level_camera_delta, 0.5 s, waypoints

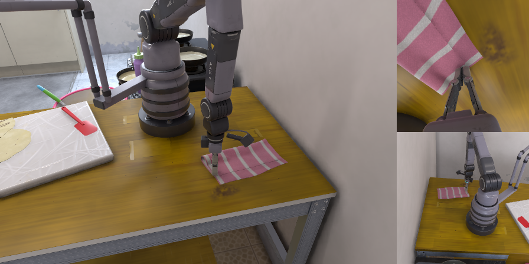R 40 528 574, 0 100 -1, -6 -1 -100, 1. Camera 549, -1 57 82, 100 1 0

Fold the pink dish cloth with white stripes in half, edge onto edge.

R500472498500500500505
